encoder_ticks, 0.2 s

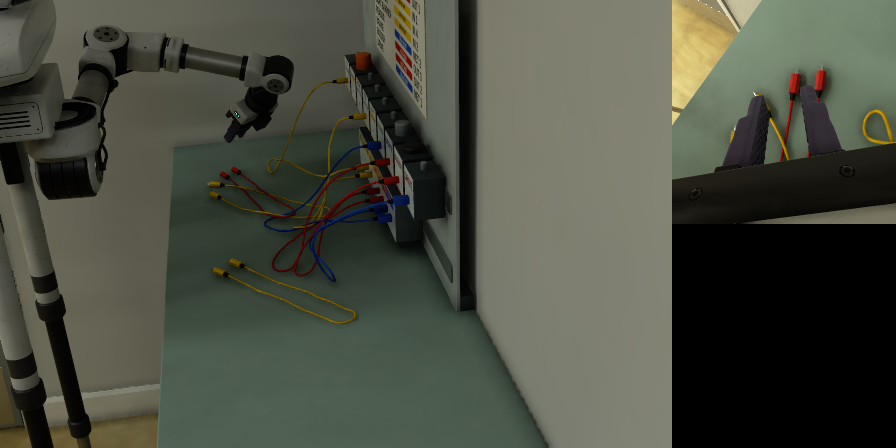R joints -85 112 103 99 96 109 -141, 550 425 127, -47 50 -73, 72 69 1, 28. Torso joints 605. Base. Camera 531 -1659 871, 10 90 -43, 99 -14 -6
1079,3318,3216,3173,3145,3290,440,28,605,0,0,2048

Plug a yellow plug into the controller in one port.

1126,3322,3294,3141,3072,3333,311,28,604,0,0,2048
